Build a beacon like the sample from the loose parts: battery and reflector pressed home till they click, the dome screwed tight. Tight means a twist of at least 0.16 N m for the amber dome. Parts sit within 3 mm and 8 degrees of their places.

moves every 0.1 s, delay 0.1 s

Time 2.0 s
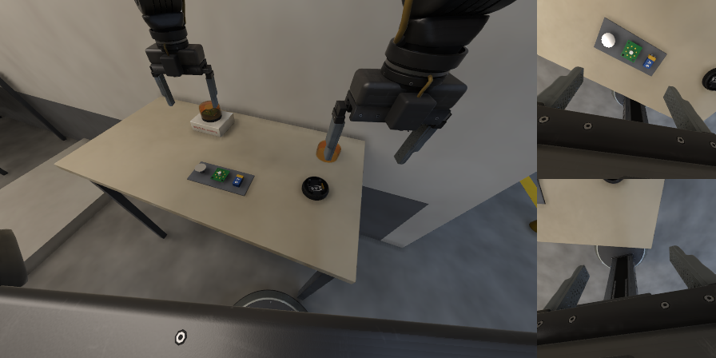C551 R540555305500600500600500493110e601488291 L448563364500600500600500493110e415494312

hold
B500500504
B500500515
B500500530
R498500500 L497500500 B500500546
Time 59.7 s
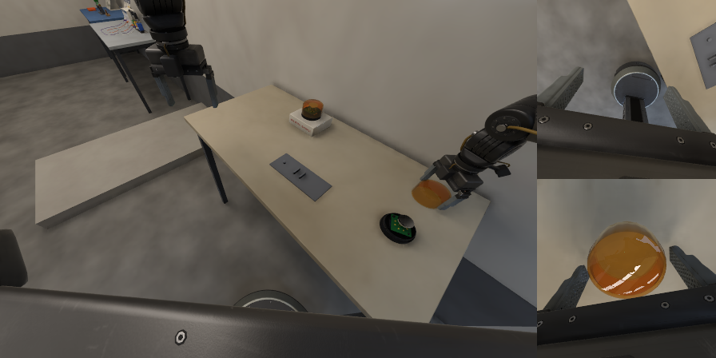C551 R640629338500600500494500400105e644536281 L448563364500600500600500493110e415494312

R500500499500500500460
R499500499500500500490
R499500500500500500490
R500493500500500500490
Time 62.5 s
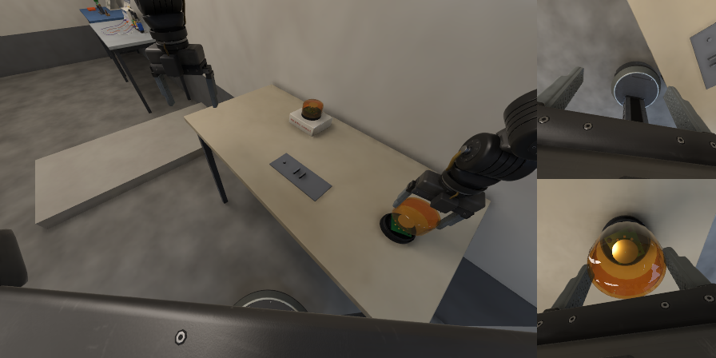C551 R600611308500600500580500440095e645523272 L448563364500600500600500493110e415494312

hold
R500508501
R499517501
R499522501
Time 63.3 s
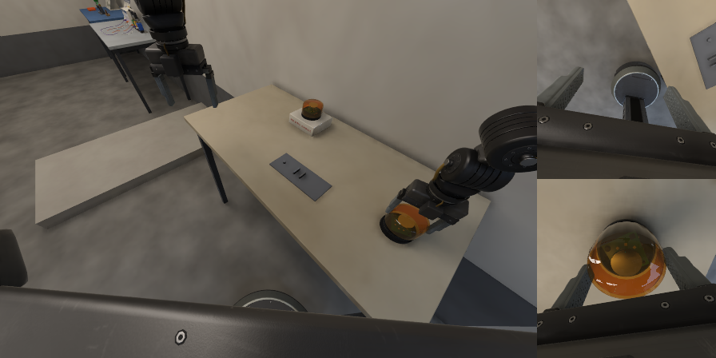C551 R599621308500600500580500440095e645528275 L448563364500600500600500493110e415494312

hold
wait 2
R500500499
R499501499
R500503499
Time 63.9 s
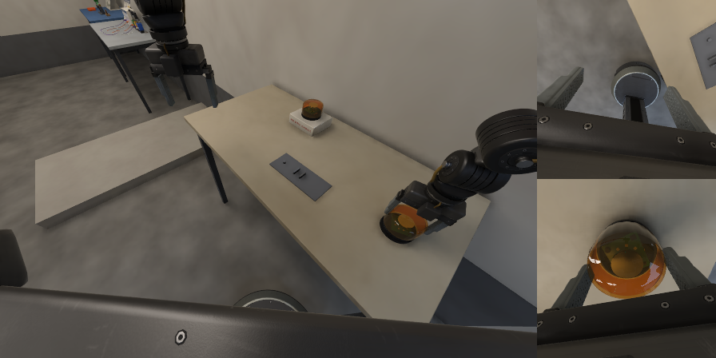C551 R599622308500600500580500440095e645529276 L448563364500600500600500493110e415494312

R500504500
R500505500
R500505500e499500502
Re499499501
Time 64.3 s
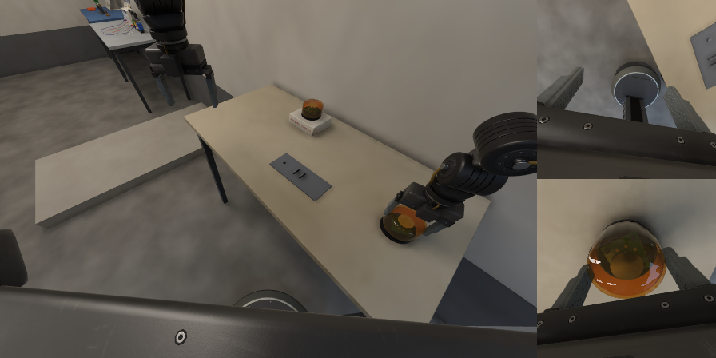C551 R599623308500600500580500440095e645530276 L448563364500600500600500493110e415494312

hold
hold
hold
hold
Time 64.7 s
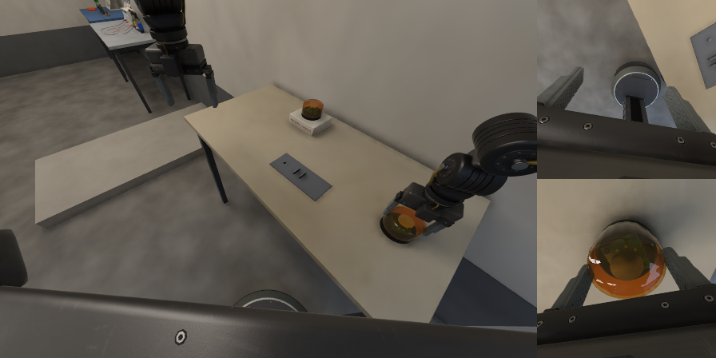C551 R599623308500600500580500440095e645530277 L448563364500600500600500493110e415494312

R500504499500513500500
R500504499500528500500
R500504499500543500500e500501501
R500504499500551500500e500500501
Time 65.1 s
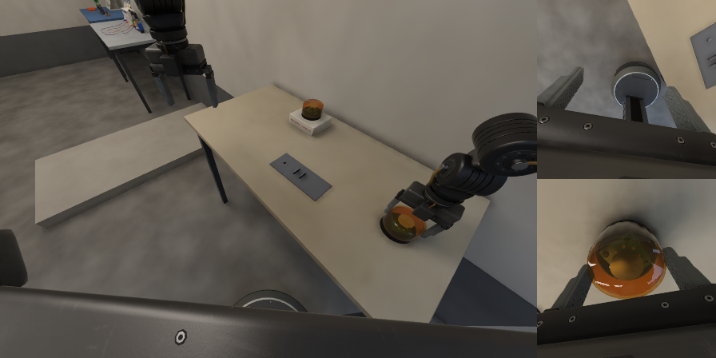C551 R599623308500600500563500422095e645530277 L448563364500600500600500493110e415494312

R500504499500556500500e501501500
R500504499500557500500e501503500
R500503499500557500500e501503500
R500503499500558500500
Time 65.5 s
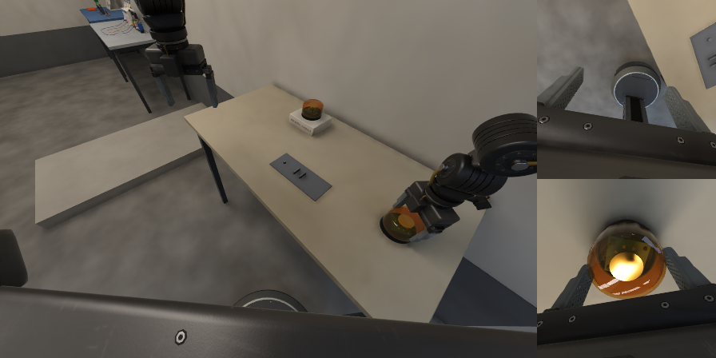C551 R600623308500600500491500400095e645530277 L448563364500600500600500493110e415494312

R500503499500557500500e499500501
R499503499500557500500
R499503499500556500500
R499503499500557500500
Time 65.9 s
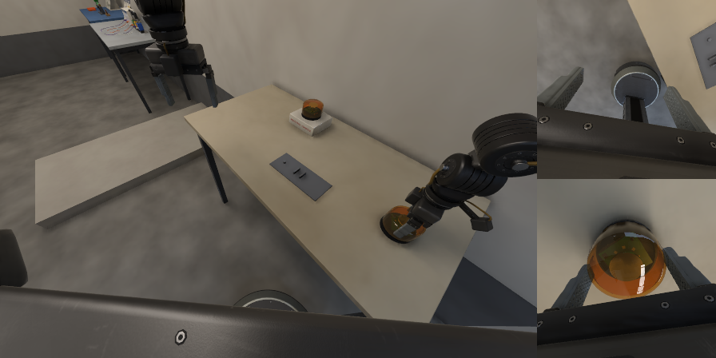C551 R600623308500600500423500436095e645530277 L448563364500600500600500493110e415494312

R500504500500558500500e499501502
R500504500500558500500e500499501
R499504500500557500500e499500502
R499504500500557500500e499502502
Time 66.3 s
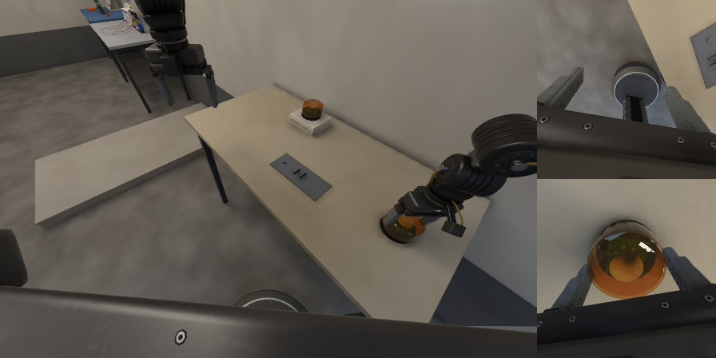C551 R600624308500600500401500511095e645530277 L448563364500600500600500493110e415494312

R499504500500557500500e501503501
R499504500500557500500e500502502
R500504500500557500500e500500501
R500503500500557500500
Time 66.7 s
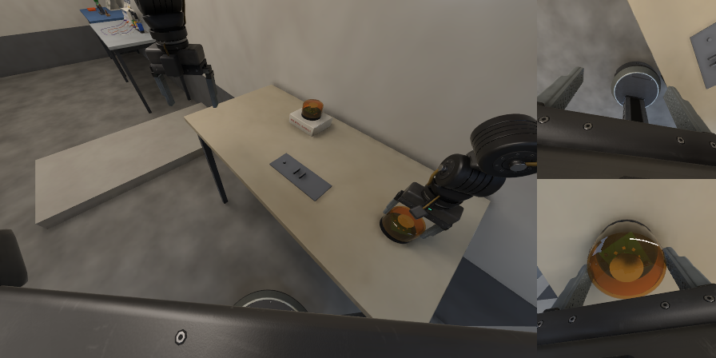C551 R599624308500600500438500578095e645530277 L448563364500600500600500493110e415494312

R500504500500558500500
R500504500500557500500
R500504500500557500500e500501501
R500504500500557500500e500500501
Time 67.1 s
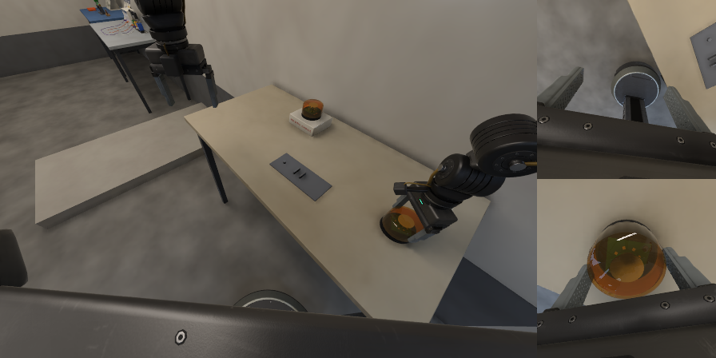C551 R599624308500600500503500600095e645530277 L448563364500600500600500493110e415494312

R500504500500558500500e500501501
R500504500500557500500e500502501
R500504500500557500500e500502501
R500504500500557500500e500502501
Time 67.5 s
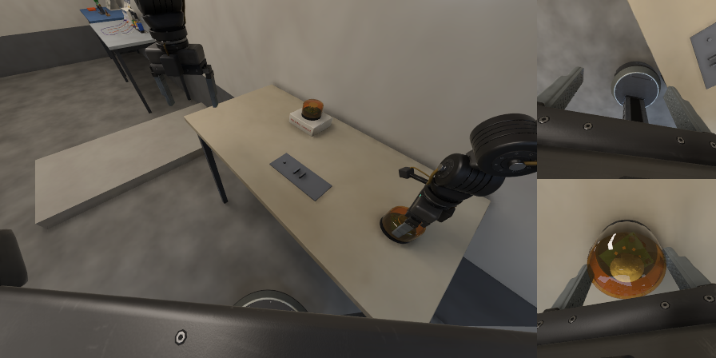C551 R599624308500600500573500568095e645530277 L448563364500600500600500493110e415494312

R500504500500558500500e502503500
R500504500500555500500e500502501
R500504500500539500500
R500504500500520500500
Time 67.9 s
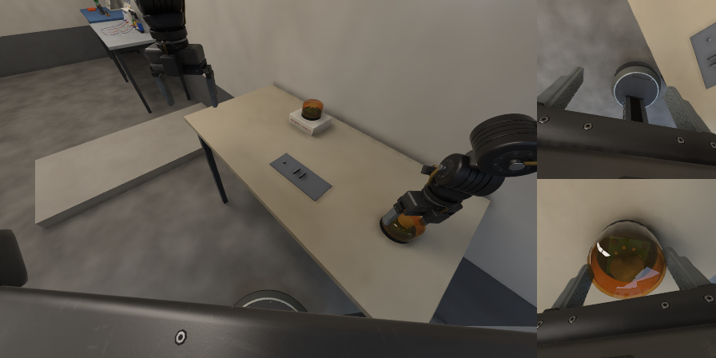C551 R599624308500600500599500489095e645530277 L448563364500600500600500493110e415494312

R500504500500509500500
R500504500500507500500
R498504500500506500500e503513501
R497505501500506501500e506533500
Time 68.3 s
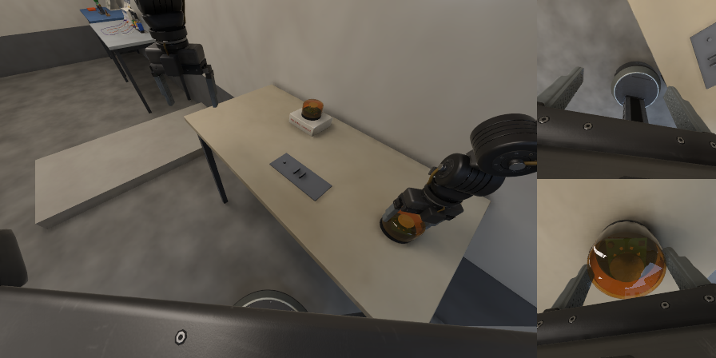C551 R599624308500600500597500475095e645530277 L448563364500600500600500493110e415494312

R500504500500506501500e511547495
R502504500500505500500e508534496
Re502517499
hold
